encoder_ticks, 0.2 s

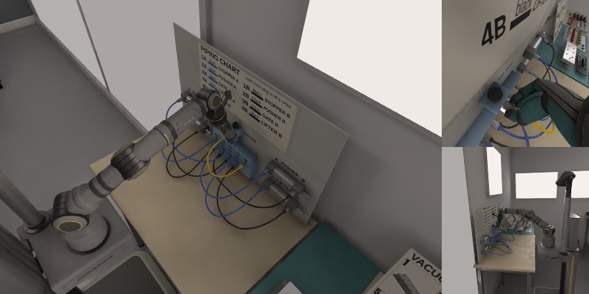R joints 28 49 51 49 -51 80 109, 642 -67 227, 32 41 -85, 0 -90 -44, 7, tips 13 29 104, 18 49 106, 4 48 105. Torso joints 568. Base. Camera 107 -642 1058, 43 50 -75, 76 -65 1
2361,2611,2629,2607,1469,2963,3290,7,13,29,104,18,49,106,4,48,105,568,0,0,2048

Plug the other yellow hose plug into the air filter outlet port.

2347,2624,2624,2579,1465,2972,3282,0,16,62,86,16,24,93,4,37,99,568,0,0,2048
